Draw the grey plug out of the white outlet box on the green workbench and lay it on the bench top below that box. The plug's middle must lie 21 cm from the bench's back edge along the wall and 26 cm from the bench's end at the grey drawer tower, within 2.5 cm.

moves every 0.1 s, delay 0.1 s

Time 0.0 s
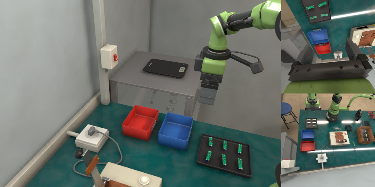C532 R548585386499600500466500406094

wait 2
R497501500500501501500
R493502499499502503500
R487504498498504506500
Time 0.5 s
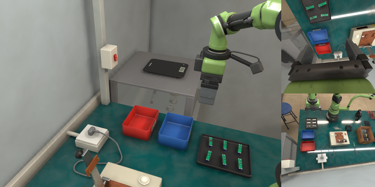C532 R548585386499600500466500406094

R481506497496506508500
R474508496495508511500
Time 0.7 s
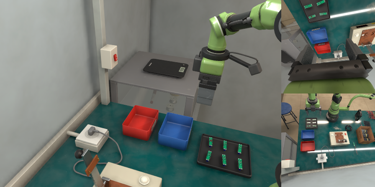C532 R545586385496600499464498407094

R468508496493510513500
R463508495492512515500
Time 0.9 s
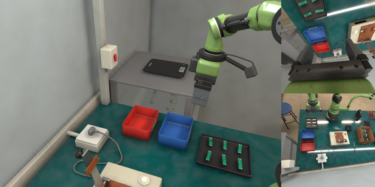C532 R541587385490599496460492409094

R458508494490514517500
R453508494489517519500
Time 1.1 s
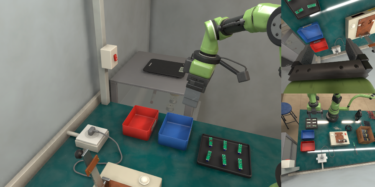C532 R535589384481598493454484412094

R449508494487519520500
R446506494485521521500
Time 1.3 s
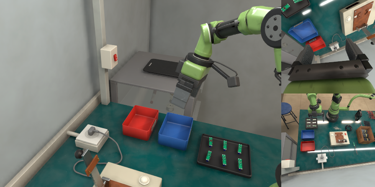C532 R529590383473596490450477416094

R444504495482523521500
R443502496480526521500
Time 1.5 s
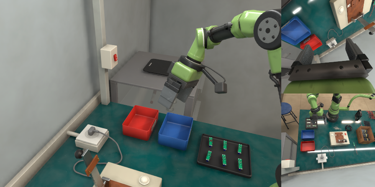C532 R520591382461591486444464425094

R442501498478528521500
R443500500476530521500
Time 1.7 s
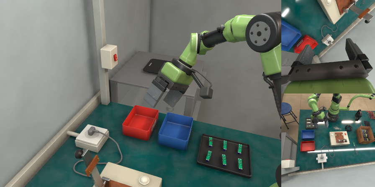C532 R509592381445582482439447441094

R444500502474531521500
R447500505471532520500
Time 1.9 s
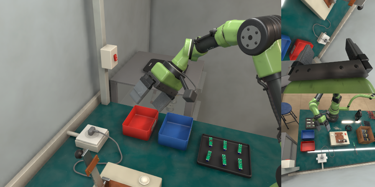C532 R499592381433572482438433460094

R450501508469533519500
R454503511468533517500
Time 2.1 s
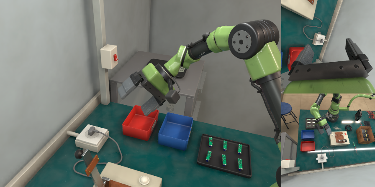C532 R493592382425564483440424477094

R458506514467534516500
R462509516466534514500
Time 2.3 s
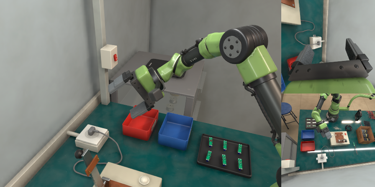C532 R483592384415551488448415509094

R467512517465534513500
R472515518465534512500
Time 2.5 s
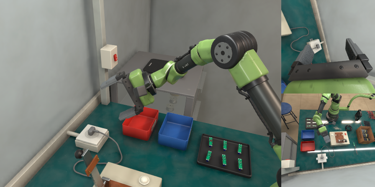C532 R477594386410543496459416534094

R477519518465533511500
R482523518466532510500
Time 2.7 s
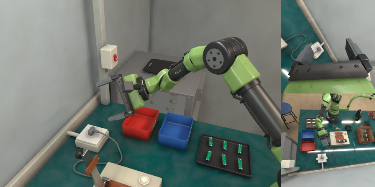C532 R472596389407537506473423557094

R487526516466531509500
R491528515468530509500
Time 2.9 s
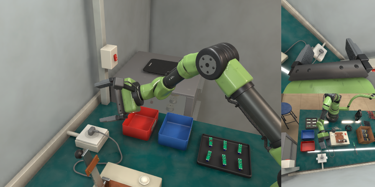C532 R469600392407534515488435575094

R494530513469528508500
R497530511472526507500
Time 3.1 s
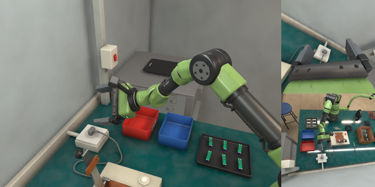C532 R468603394408533522501446584094

R499530509474524506500
R501529507476522505500
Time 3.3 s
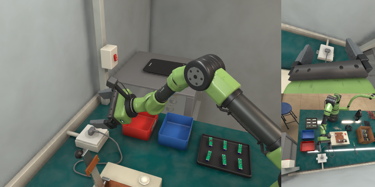C532 R467610396412534532520465591094

R502527505479520504500
R503525503482518503500
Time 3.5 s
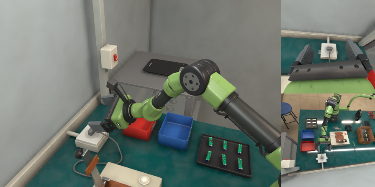C532 R467614397415536538532478592094

R503521502484516503500
R503519501487513502500
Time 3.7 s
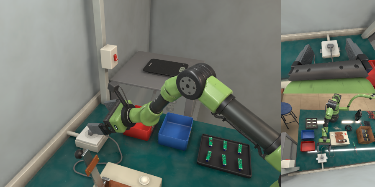C532 R467618398418539543542488590094

R503514501490510502500
R502510500493507501500
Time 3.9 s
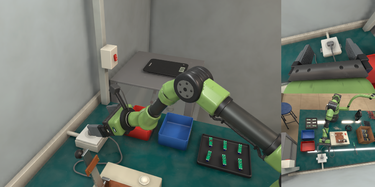C532 R468621398421541546549495587094

R502506500
hold
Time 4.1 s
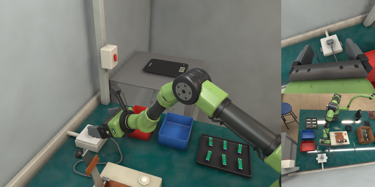C532 R468623398423542547551498586094

hold
R500500500
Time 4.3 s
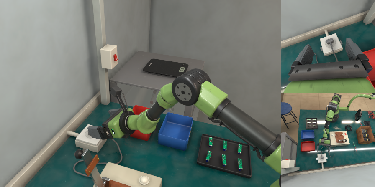C532 R469624398423543548553500585094

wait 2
R498502501500500500465
R496504503500499500500
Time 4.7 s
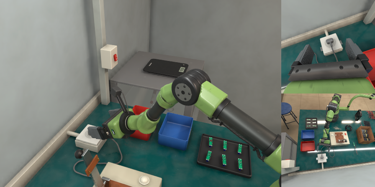C532 R469624398423543548553500585094

R494506504
R493507505500498500500
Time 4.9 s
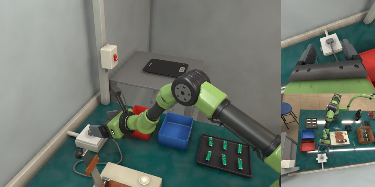C532 R468624398423543547552500585059

R492508505500498500500
R492509506500497500500
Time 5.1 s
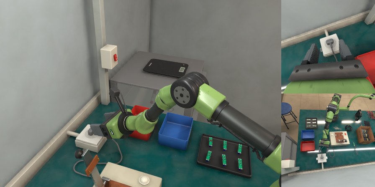C532 R467625399422543547551500586059

R491510506500497499500
R490510507499497499500
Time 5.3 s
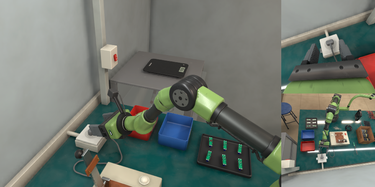C532 R465627400422543545550500587059

R489510507499497499500
R490510507499497500500
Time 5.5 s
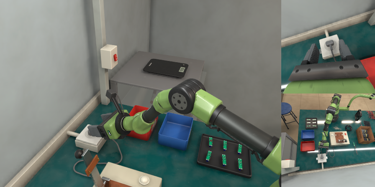C532 R463629401421544544548500588059

R490510507500497500500
R490510507
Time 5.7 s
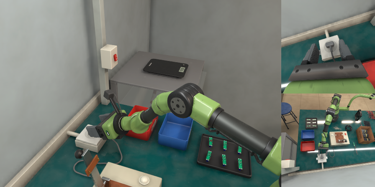C532 R462630402421544542547500588059

R491510506500498500500
R492509505500498500500
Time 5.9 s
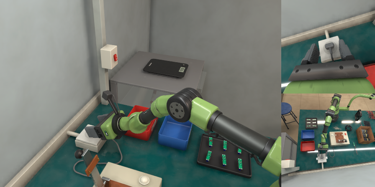C532 R460632404420544541546500589059

R493507505500498500500
R494506505
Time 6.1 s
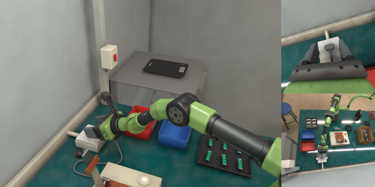C532 R459634404420544540545500590059

R496504503500499499500
hold
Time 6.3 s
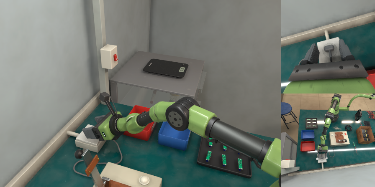C532 R458634405419544539544500590059

hold
hold
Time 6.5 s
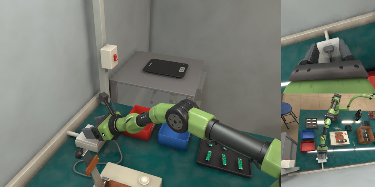C532 R457635405419545539544500590059

hold
R499500500
R498501501
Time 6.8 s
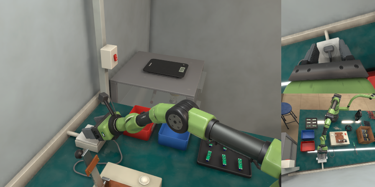C532 R457635405419545539544500590059

R497502502
R496503502
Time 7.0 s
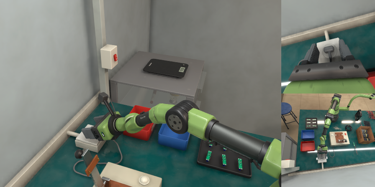C532 R457635406419545539544500590059

R495503502
R494503502
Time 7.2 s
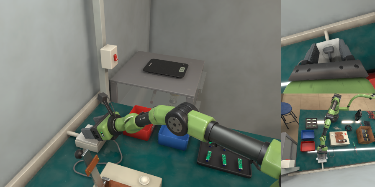C532 R456636406419545539543500590059

R494503502
R495503502
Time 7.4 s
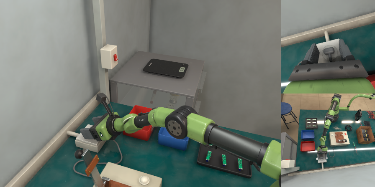C532 R455636406419545539543500590059

R496503502
R497502502
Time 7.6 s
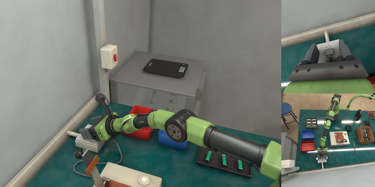C532 R454637407419545539543500590059

hold
hold
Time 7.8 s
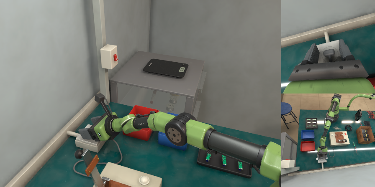C532 R454637407419545539543500590059

hold
hold
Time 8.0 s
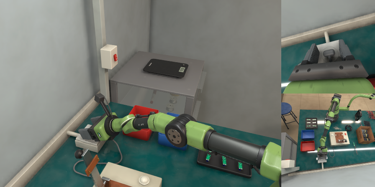C532 R454637407419545539544500590059

hold
R500500500500500500460
R500500500500500500460
